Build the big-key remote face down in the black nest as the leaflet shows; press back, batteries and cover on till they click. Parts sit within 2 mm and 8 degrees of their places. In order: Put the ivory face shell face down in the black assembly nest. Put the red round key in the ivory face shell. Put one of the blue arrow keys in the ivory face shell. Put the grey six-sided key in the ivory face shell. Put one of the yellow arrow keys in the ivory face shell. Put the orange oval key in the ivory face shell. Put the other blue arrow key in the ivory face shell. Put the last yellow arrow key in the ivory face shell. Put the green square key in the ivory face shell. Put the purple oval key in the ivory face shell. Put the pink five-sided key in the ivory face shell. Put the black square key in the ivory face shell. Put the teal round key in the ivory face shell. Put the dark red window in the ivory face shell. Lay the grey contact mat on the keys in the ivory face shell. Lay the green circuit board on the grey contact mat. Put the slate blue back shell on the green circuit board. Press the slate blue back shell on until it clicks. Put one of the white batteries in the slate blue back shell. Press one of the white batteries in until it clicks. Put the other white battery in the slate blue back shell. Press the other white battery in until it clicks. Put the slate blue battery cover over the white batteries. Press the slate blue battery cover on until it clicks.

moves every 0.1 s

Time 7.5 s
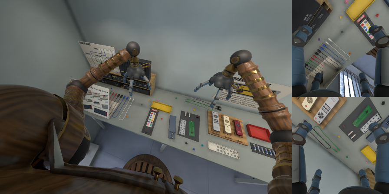C552 R623635367500600500406500534195t500390679i609500679m500609679r391500679e651604274 L483635392500600500594500466195t500610679i610500679m500390679r390500679e396605351 E520552

R499476498e499478503 L500476498e502478502
R499472498e499475504 L499472499e503475503
R500473499e499475504 L499473499e503476503
R500477499e499477503 L500477499e502478502
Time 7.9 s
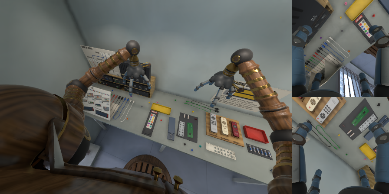C551 R623633367500600500406500534195t500390679i609500679m500609679r391500679e651603275 L483633392500600500594500466195t500610679i610500679m500390679r390500679e397604352 E520552

R500480499e499479503 L500480499e502479501
R500480499e499479502 L500480499e502479501
R500479499e499479502 L500478498e502479501
R500479498e499479502 L500478498e502479501
